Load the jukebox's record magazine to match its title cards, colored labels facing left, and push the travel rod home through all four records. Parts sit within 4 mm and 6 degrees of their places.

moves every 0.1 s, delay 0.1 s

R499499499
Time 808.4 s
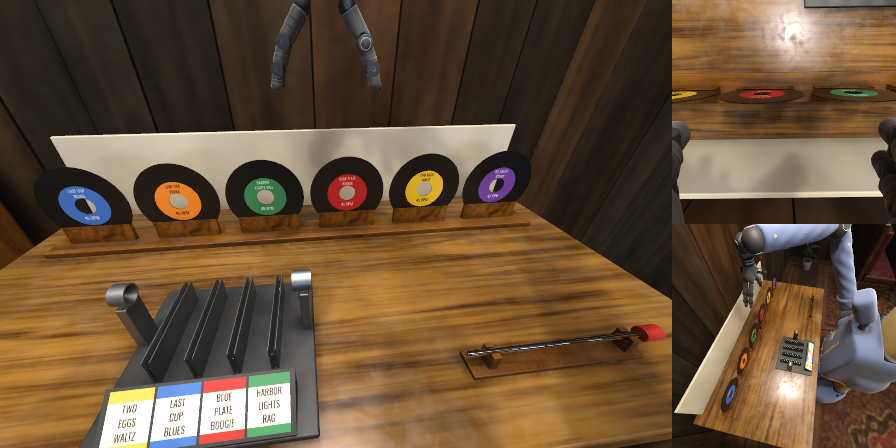C532 R496506389500600500400500495152t500408677i515590678m485590678e565435300 E498532

E506510
E519534
E533560
E540573
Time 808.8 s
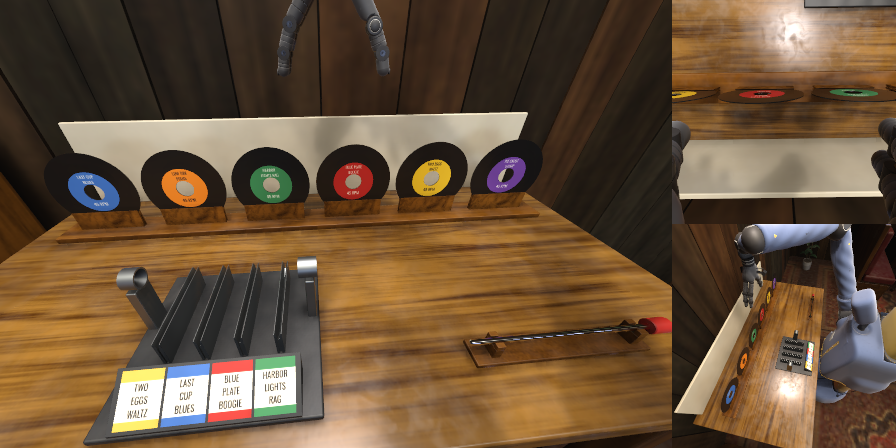C538 R505504389500600500400500501152t500408677i515590678m485590678e569433297 E501538

E535562
hold
hold
hold
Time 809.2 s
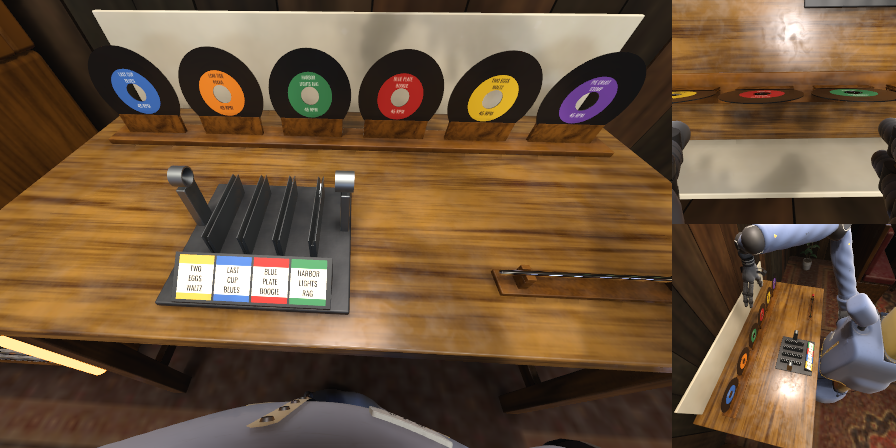C550 R524500390500600500401500513152t500408677i515590678m485590678e576429291 E508549

hold
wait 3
R501500499500498500500t500502501i500499501m500499501
R504501498500496500500t500507503i500495502m500495502e500497495
R509502498500492500500t500503501i500498501m500498501e500494488
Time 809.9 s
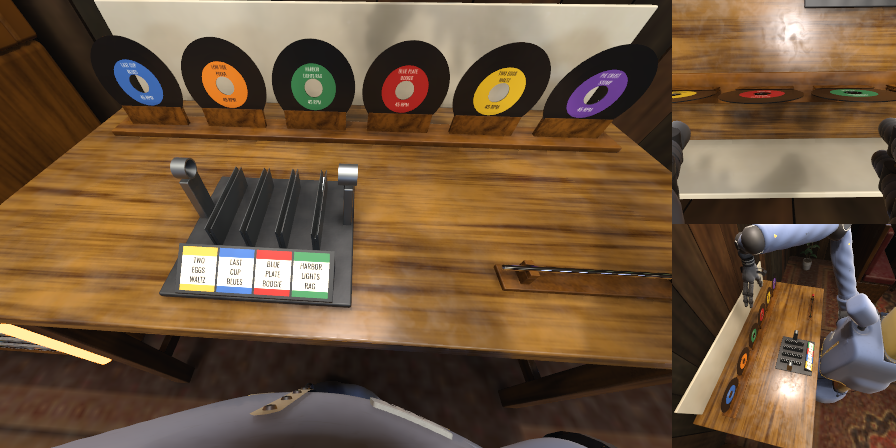C550 R525500390500600500401500512152t500409677i515590678m485590678e577428290 E508550

R512503498501489500500t500508503i500493502m500493502e502493486
R517505498501486500500t500499498i500500499m500500499
R520508498500484500500t500504497i500495498m500495498
R521508498500483500500t500506497i500493498m500493498
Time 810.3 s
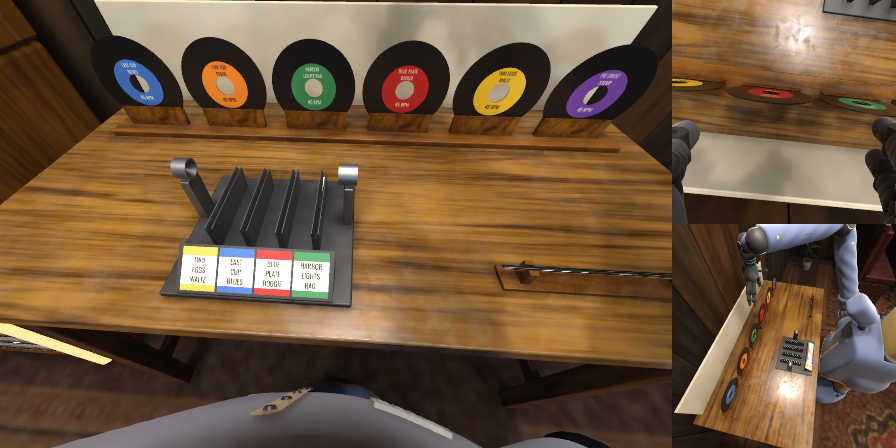C550 R532503390500600500400500494148t500415679i515585680m485585680e580426284 E508550

R520508498501482500500t500503501i500498500m500498500
R521507497501482500500t500513503i500490502m500490502
R522507497500483500500t500504500i500494500m500494500
R521507498500483499500t500507498i500491499m500491499
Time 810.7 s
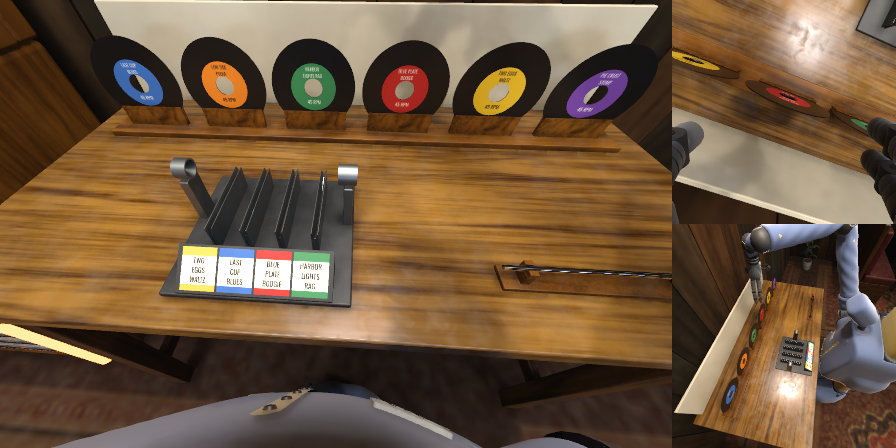C550 R540506389499600500404500472136t500421679i515579679m485579679e585426282 E508550

R520507498500483499500t500504497i500493498m500493498e516504500
R520507498500482500500t500506499i500492499m500492499
R522508498500483500500t500506500e521506501
R522508498501483499500t500507500i500495500m500495500e521507502
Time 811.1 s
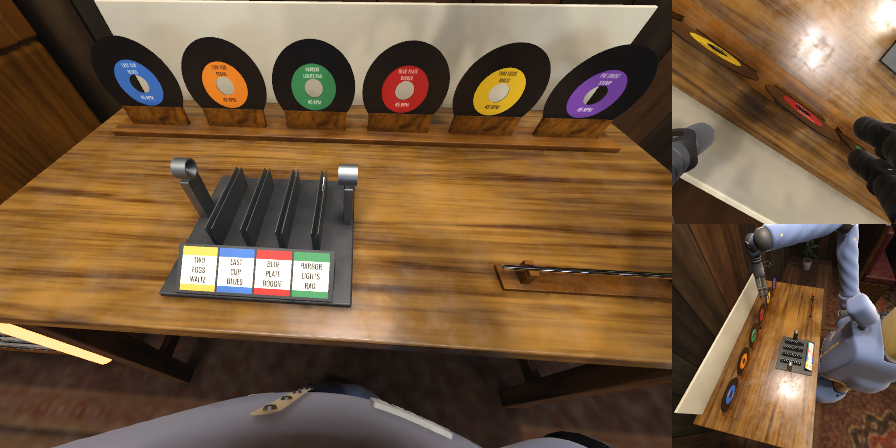C550 R550510388499600500416499446113t500431677i515566678m485566678e593427280 E508550

R521508497500483499500t500508500i500492500m500492500e522508504
R520508497500482500500t500508500i500495500m500495500
R520507498500483500500t500507500i500492500m500492500
R521507498500483499500t500507500i500495500m500495500e513505499
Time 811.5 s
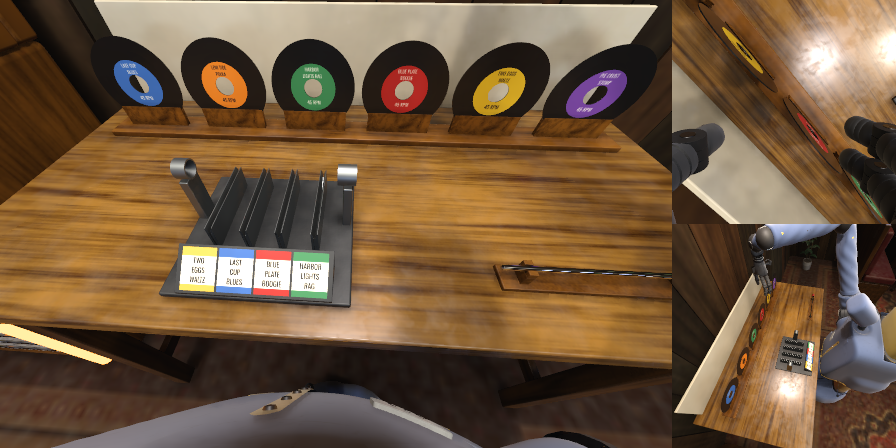C550 R558514388499600500430500429098t500439677i515560678m485560678e600429280 E508550

R521507498500483499500t500506500i500492500m500492500e517508502
R521509498500482500500t500506500i500495500m500495500
R521508497500482500500t500506500i500492500m500492500
R521507497500483499500t500510500i500489500m500489500e515505499
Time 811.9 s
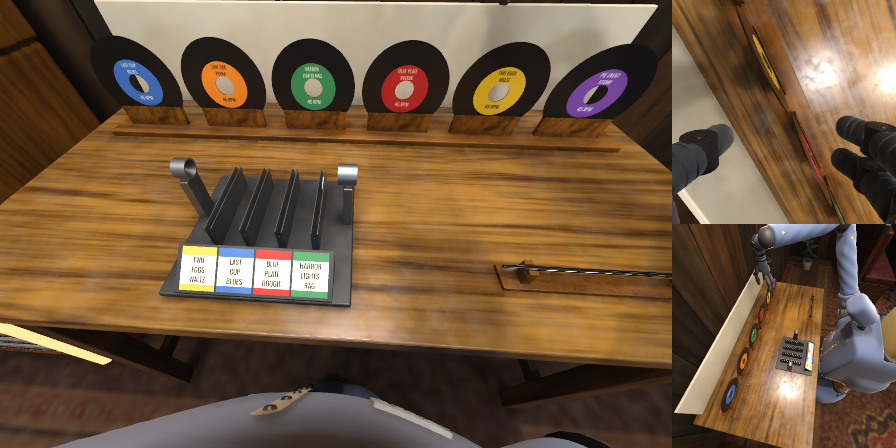C550 R567517387499600500450500413083t500447677i515552678m485552678e606431279 E508550

R521507498500483499500t500505500i500495500m500495500e520509503
R521508499500483500500t500502500i500498500m500498500
R521508498500483500500t500508500i500492500m500492500
R517506497500485499500t500503500i500497500m500497500e513506500
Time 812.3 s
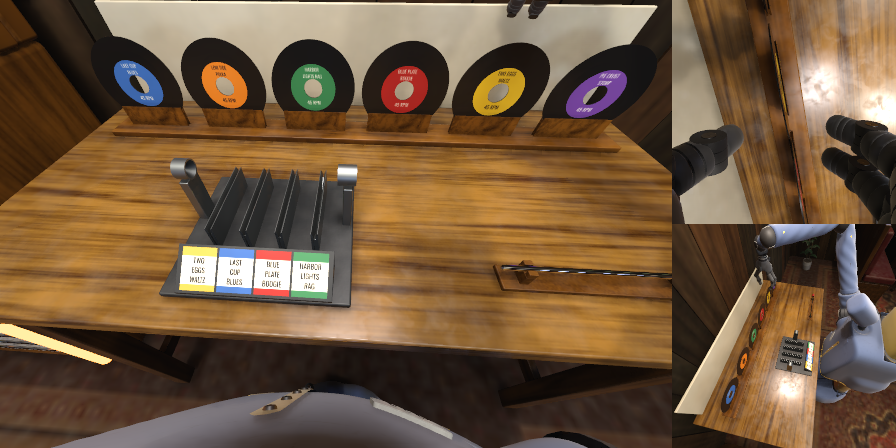C550 R577522387499600500474500404069t500454677i515545678m485545678e613433278 E508550

R514504497500487499500t500510498i500492499m500492499e517510504
R511503499500491500500t500505500i500495500m500495500
R507502499500494500500t500505500i500495500m500495500
R502500499t500503501i500496501m500496501
